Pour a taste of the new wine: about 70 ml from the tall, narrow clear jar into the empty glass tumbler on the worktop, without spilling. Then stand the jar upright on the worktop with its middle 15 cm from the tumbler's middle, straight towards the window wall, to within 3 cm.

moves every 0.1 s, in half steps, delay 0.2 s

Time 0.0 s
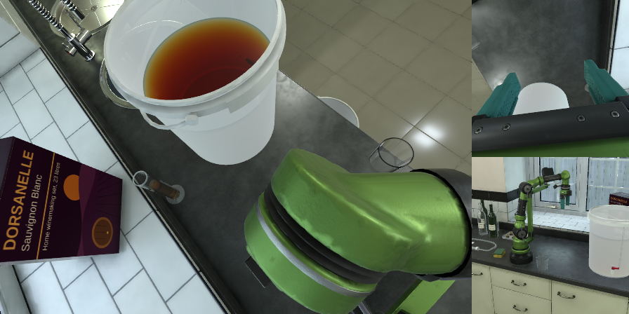C568 R503586252500600500425500434094e580544253

hold
R498502500500496500500
R496504500498490498500
R490508503496480496500
R482514505496468494500
R477522508495456492500
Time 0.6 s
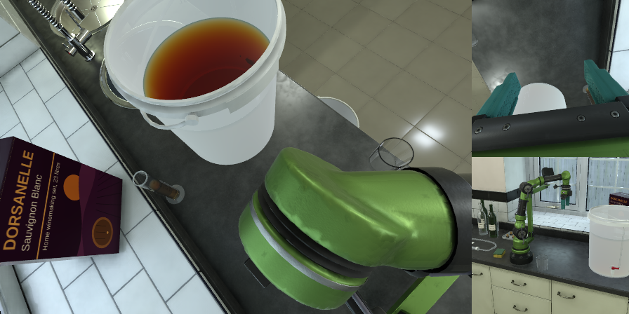C568 R503587252501600499429500430094e579544253

R473524510493448490500
R471526510493442488500
R469528512495440486500
R469530514497440486500
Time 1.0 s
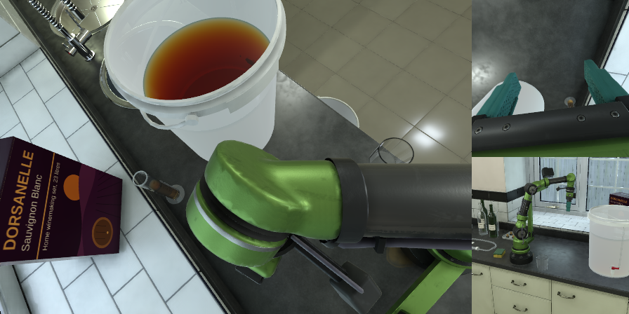C568 R497592254508600496457500410094e571546254

R469528514497440484500
R469528516501440484500
R469528516503440484500
R467528516503440484500
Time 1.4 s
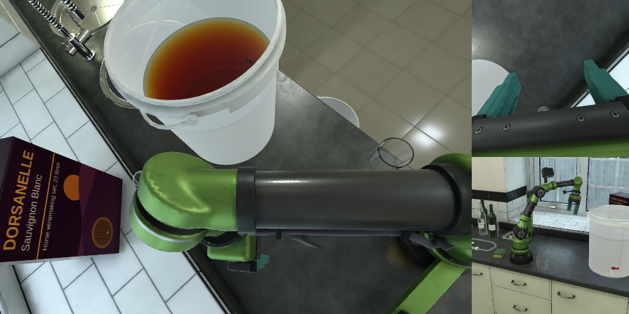C568 R491598257521598500502500400094e557552255

R465528517505440484500
R465528517509440483500
R463528519511440483500
R463528521511440485500
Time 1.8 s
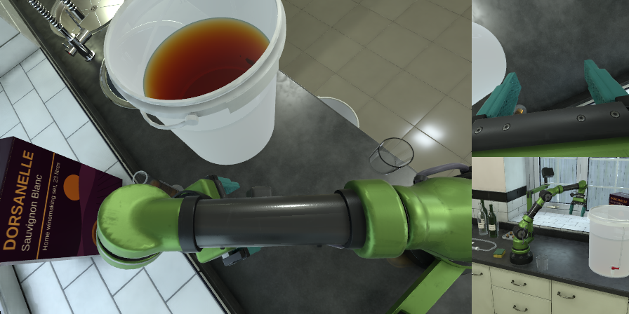C568 R483604261530594515545500411094e544561255

R461528521513440487500
R459528521517440487500
R457528521519442489500
R455528521519442491500
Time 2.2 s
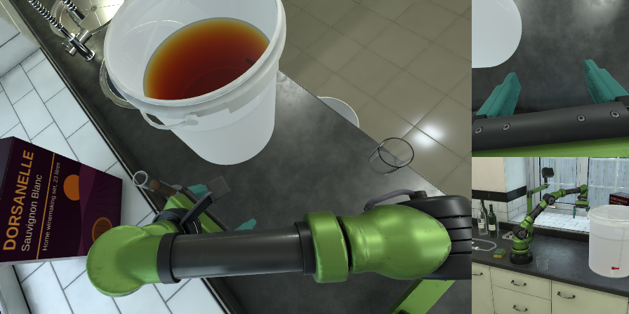C568 R475610265528588538580500440094e536568251

R455528519522442492500
R453526519524442496500
R451526518524442500500
R451526518524444502500
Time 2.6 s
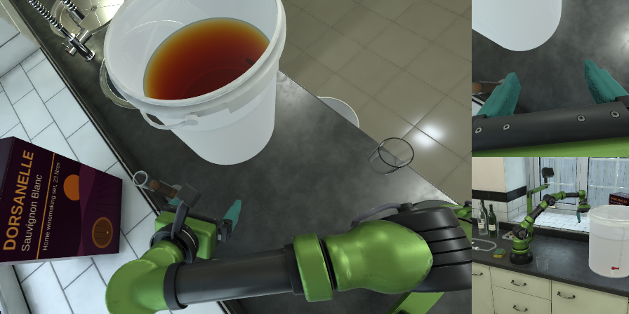C568 R465617270513578561598499480094e534571248

R451526518524444504500
R449526516525444506500
R447526514527444508500
R447526514525444512500
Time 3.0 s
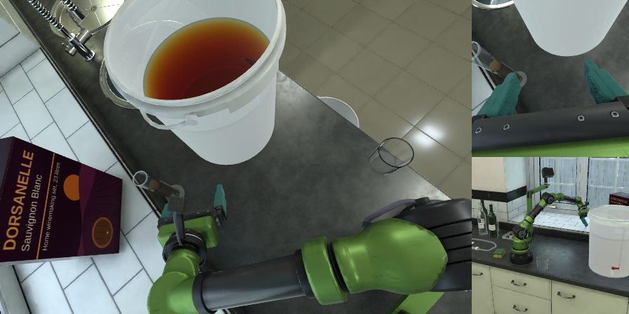C568 R454623274482565574597500523094e538567249

R447526512523444516500
R449524510523446518500e504496522
R450524508521450518500
R456522507517456519500
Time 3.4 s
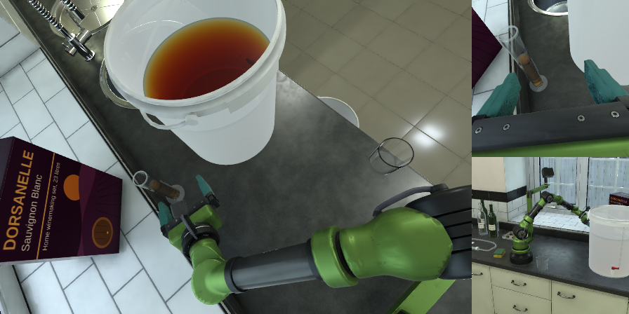C568 R443628277446548569579500561094e540564252

R466518504513464517500
R476514504509472513500
R482510501505478510500
R486506501503486508500
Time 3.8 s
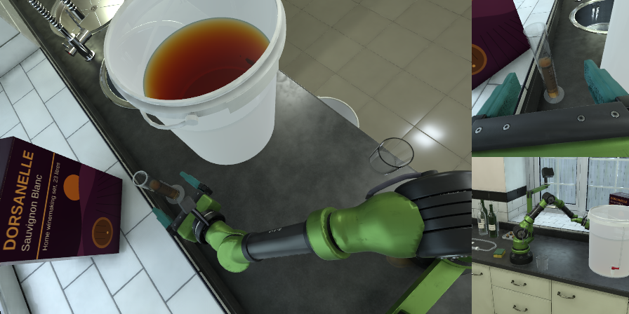C568 R434633278422531554556500583094e539565255

R492504501502492504500
R496502502502496502500
R498500502
hold
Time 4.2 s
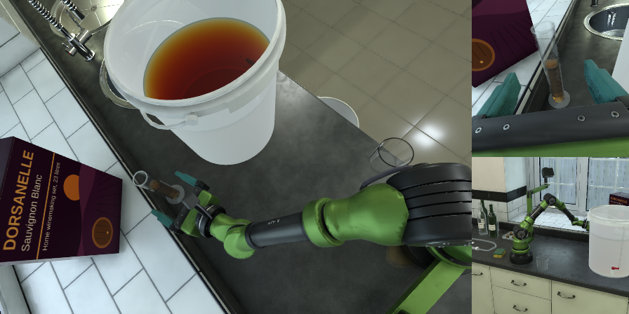C568 R432634278416527546548500588094e538567258

hold
R498500500
R484508507
R469518516
R452528528
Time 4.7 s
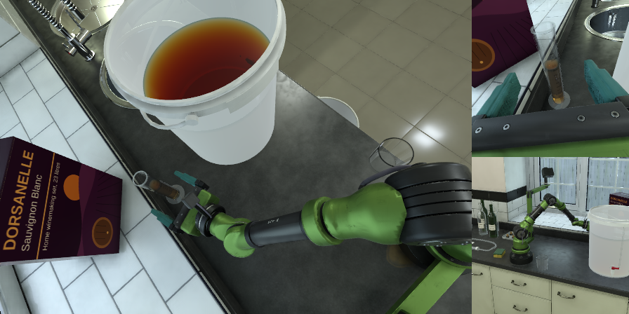C568 R431634278415526546548500588094e537567258

R440532532
R440528530
R450522526
R465514519
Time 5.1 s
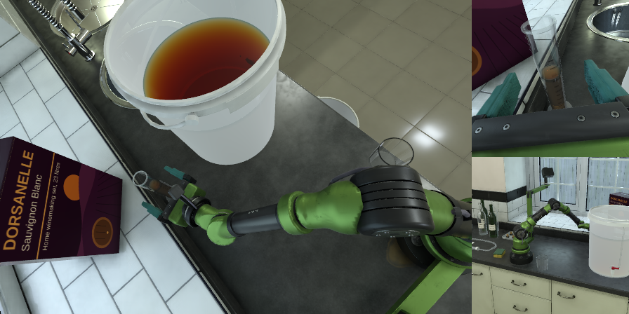C568 R420641284415526546548500588094e531576260

R481508511
R492502507
hold
hold
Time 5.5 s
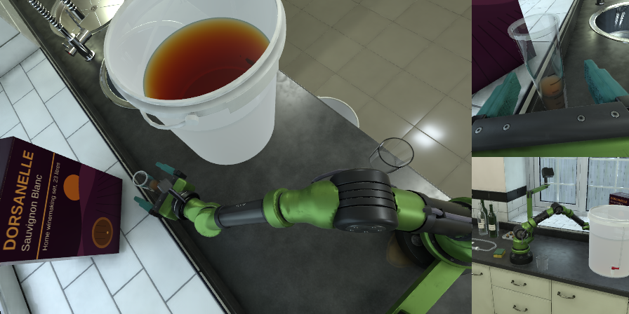C568 R413643288415526546548500588094e526584262

hold
R500500498500500500460
R500500498500500500460
R500500500500500500460
R500500500500500500460
R500500500500500500460
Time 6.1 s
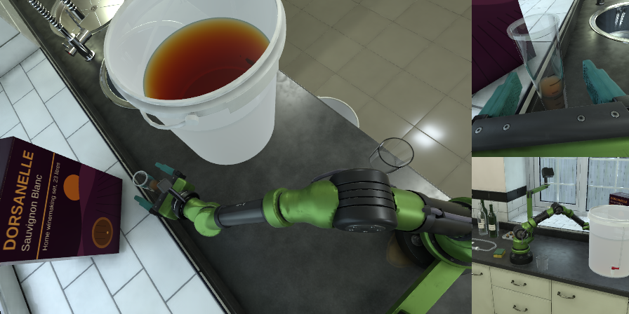C568 R413643288415526546548500588083e526584262

R500500500500500500460
R500500500500500500460
R500500500500500500490
R502496500500500500490
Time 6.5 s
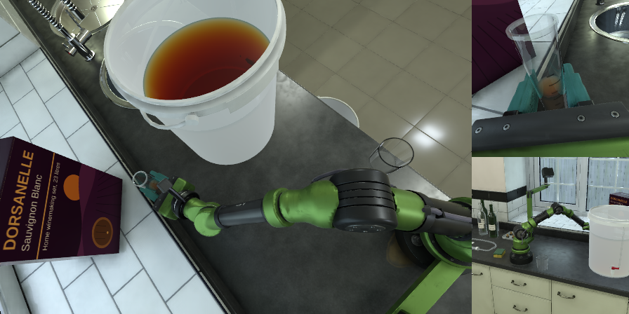C568 R413643288415526546548500588038e526584262

R508488497500500500490
R522476494500502500500
R539466487500508500500
R561462483500516500500
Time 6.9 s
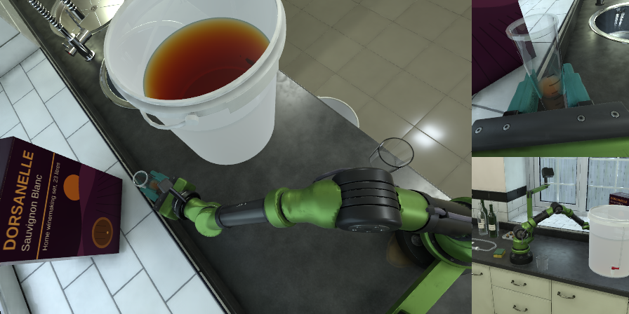C568 R414642287415526546548500588038e526583262

R581468484500524500500
R595476489500530500500
R604484496500536500500e536458471
R607488504500540500500
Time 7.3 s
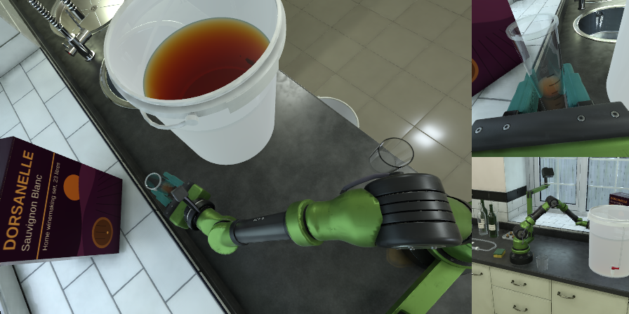C568 R429634284422526557559500581038e533572257

R605494508500540500500
R603496514500540502500
R601498517498540504500
R598500519496538506500
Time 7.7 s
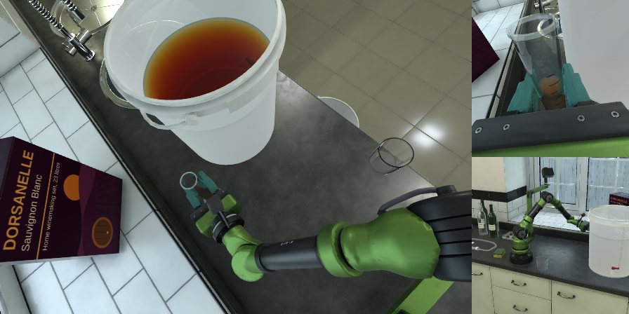C568 R452632285441526576579500561038e541564251

R596500523497538508500
R592502525497538510500
R588502526495536512500
R586502528495536514500
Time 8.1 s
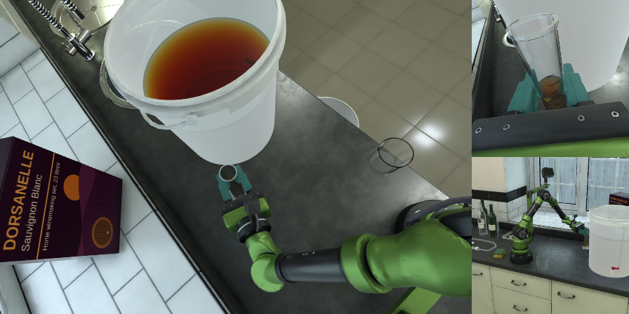C568 R473632289463526589593506537038e545560248

R584502530497536516500
R582504530497534518500
R578504528499534520500
R576504528499534520500
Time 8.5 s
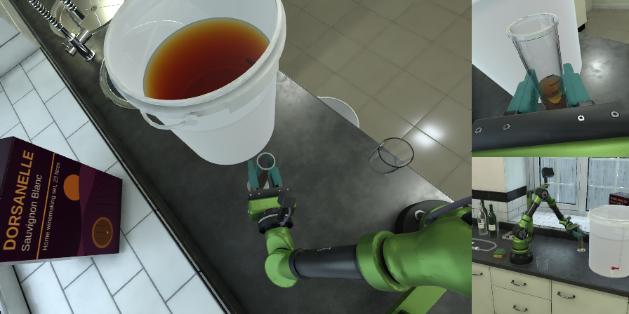C568 R492633295484525595598518511038e548558248

R574504531501532520500e505496518
R572504531501532520500
R568504529504532522500
R568506529506532522500
